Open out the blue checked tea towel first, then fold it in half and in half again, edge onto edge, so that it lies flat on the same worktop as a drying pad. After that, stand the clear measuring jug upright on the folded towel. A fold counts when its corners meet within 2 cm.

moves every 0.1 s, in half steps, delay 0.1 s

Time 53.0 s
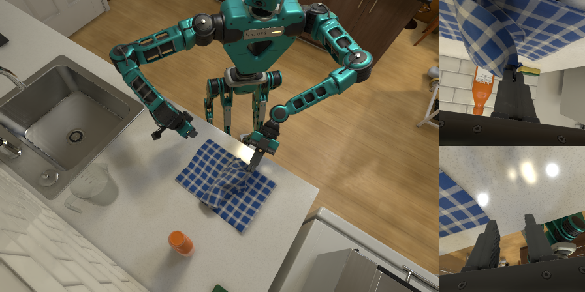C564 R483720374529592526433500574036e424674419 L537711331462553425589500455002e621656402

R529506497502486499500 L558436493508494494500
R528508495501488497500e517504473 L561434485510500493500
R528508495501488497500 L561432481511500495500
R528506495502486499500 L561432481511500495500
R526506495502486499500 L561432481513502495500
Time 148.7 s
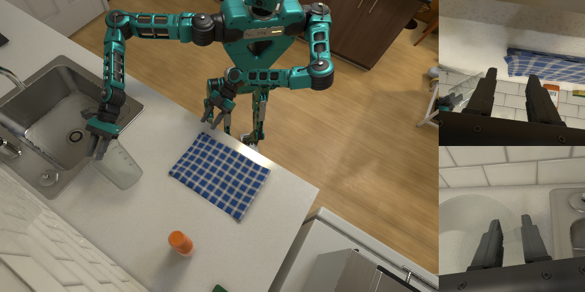C564 R401705337467548419407499537027e415667454 L497722382449558437578500437040e592665400

R502488480500512506500
R502488480502512506500
R503488481503512507500
R506488482501512508500
R508488484500512506500
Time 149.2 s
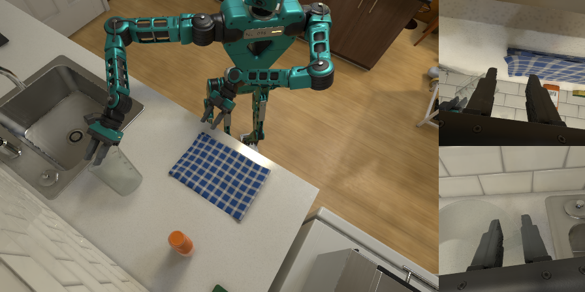C564 R402702331455547424412492547027e416667446 L497722382449559437578500437040e592665400

R513488486500512506500
R518490490502512506500
R518492492502510506500
R517494493500508506500
R513496495500506504500
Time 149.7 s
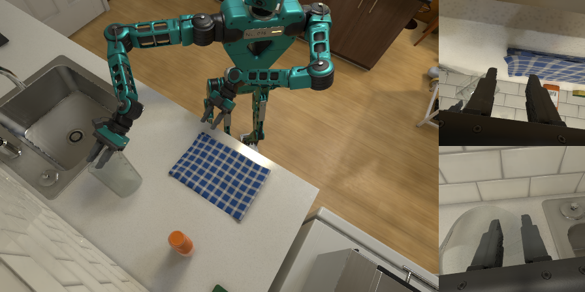C564 R406699328445545430418487556027e417668438 L497722382449559437578500437040e592665400

R506498500501504502500
hold
hold
hold
R502504495507500497500
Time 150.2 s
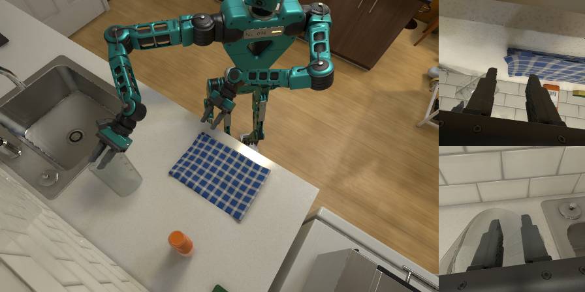C564 R408699328442544431420486558027e417668436 L497722382449559437578500437040e592665400

R503508492517500493500
R502512490525500492500
R504514490528500490500
R510512487528500490500
R513510486525500492500
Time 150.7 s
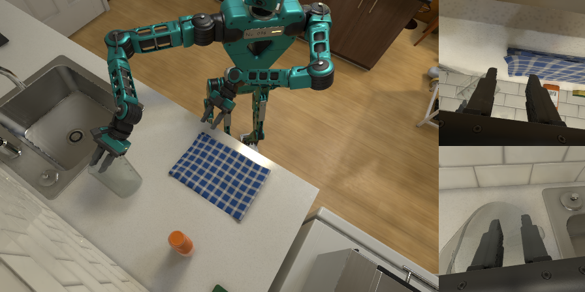C564 R409701326446561442419480555027e419668430 L497722382449558437578500437040e592665400

R516508487519502494500
R517504489516502496500
R519502488514500496500
R519502488514500496500
R517502489512502497500
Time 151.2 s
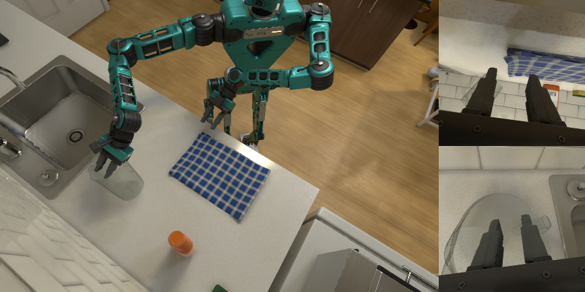C564 R413703322450573454418475551027e423667420 L497722382449559437578500437040e592665400

R512502493510502498500
R507500497506500498500
R502500499
hold
hold
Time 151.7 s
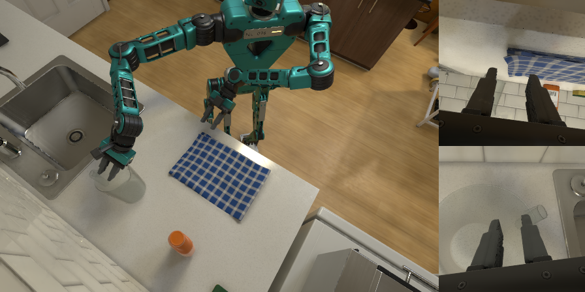C564 R416703321451577459417474550027e426667415 L497722382449559437578500437040e592665400

hold
hold
hold
R498500501
hold
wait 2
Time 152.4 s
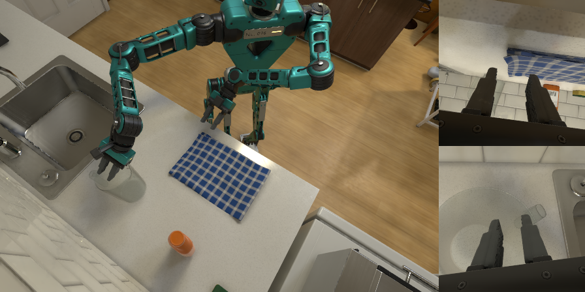C564 R416703321451577459417474550027e426667415 L497722382449559437578500437040e592665400

R506500498e503494497
R511500495e505494496
R518498492e506498489
R522498491e509500485
R522498491e509496485
R522498491
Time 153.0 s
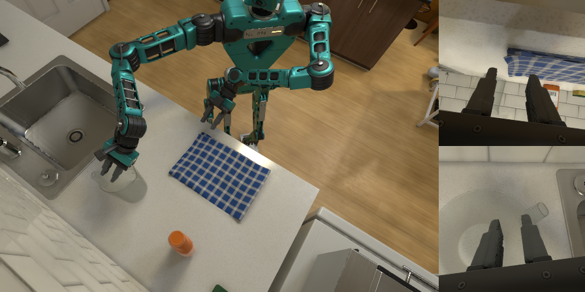C564 R419703320451577458417474550027e427666413 L497722382449559437578500437040e592665400

R524498490
R523494488498498496500
R522488486497492493500
R524478485493488488500
R518464490487482486500
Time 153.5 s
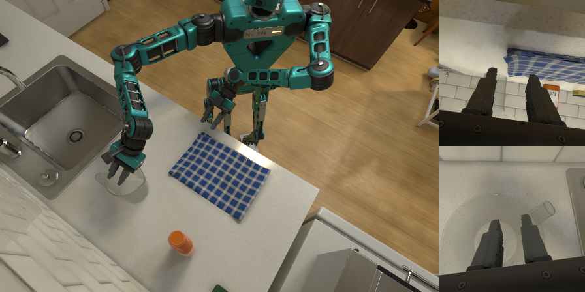C564 R425702317453577457416476549027e429665410 L497722382449559437578500437040e592665400

R508452494481478486500
R504454498482480488500
R502464499487484490500
R502480499493490494500
R500494500497496497500
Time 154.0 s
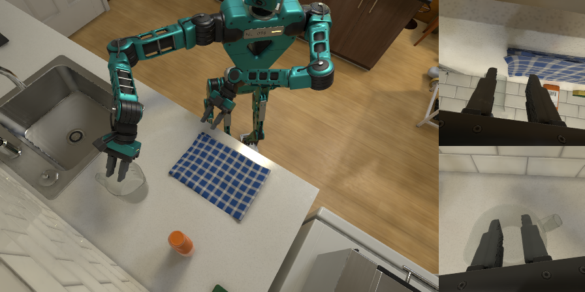C564 R428690315472575440407493535027e425665417 L497722382449559437578500437040e592665400

hold
hold
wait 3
R502500499
hold
hold
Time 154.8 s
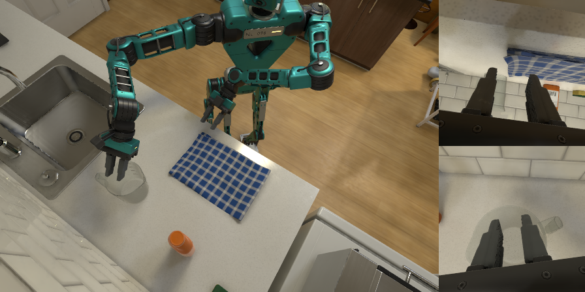C564 R428689315474574438406495533027e424665418 L497722382449559437578500437040e592665400

hold
R488500518496498500500 L493502490
R472502538491496499500 L485504480
R458502555486496497500 L478508473499498498500
R452504561482494499500 L475510467
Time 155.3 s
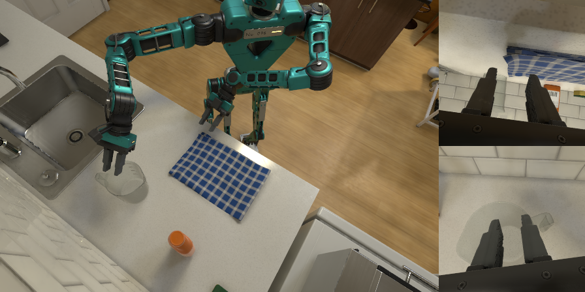C564 R425690320475571434405497532027e421666424 L495723379449559437578500437040e591665400

R451512560477490501500 L477512466
R455520552474488505500 L479516470
R461528540474486505500e492510588 L480518474e489508500
R466536527474486506500e497508545 L486518478e486516504
R477546503478486505500 L490516487
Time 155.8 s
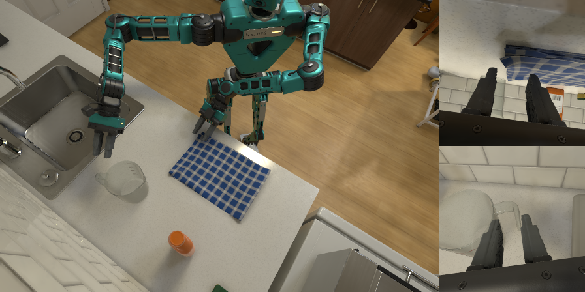C564 R412695334481553417403500522027e415668451 L489727371450559437578500437040e586668401

R489552483484486503500 L495516493
R493544477490488502500 L498514496
R496534480494492500500 L500510500
R498518490496496500500
R501506497
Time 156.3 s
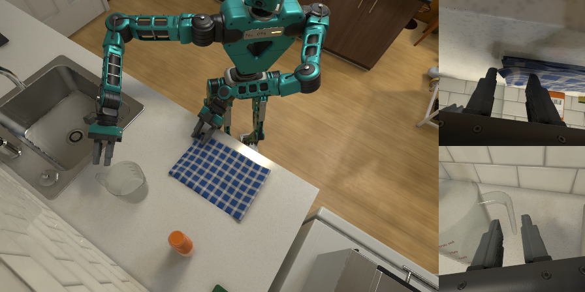C564 R409706331489543410401500512027e415668452 L488731369449559437578500437040e584671401

L500500500
hold
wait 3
R497498499
hold
R500500500
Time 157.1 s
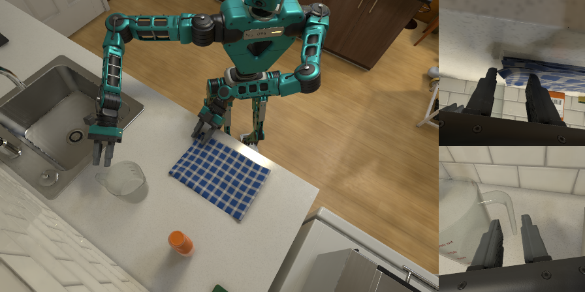C564 R409706330489542410401500512027e415668452 L488731370449559437578500437040e584671401

hold
hold
L500500500500500500460
hold
hold
hold
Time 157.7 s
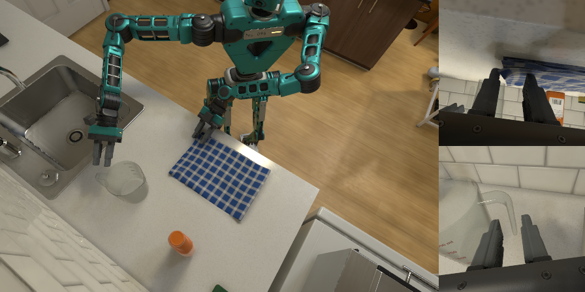C564 R409706330489542410401500512027e415668452 L488731370449559437578500437032e584671401

hold
hold
hold
hold
hold
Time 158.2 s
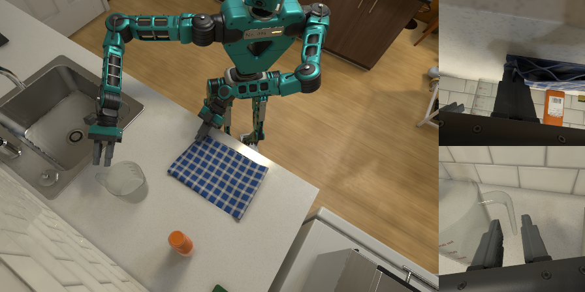C564 R409706330489542410401500512027e415668452 L488730369449558436578500438002e584671401

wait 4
L502498504
L502492506
L504486505502500499500
L504484505502500499500
hold
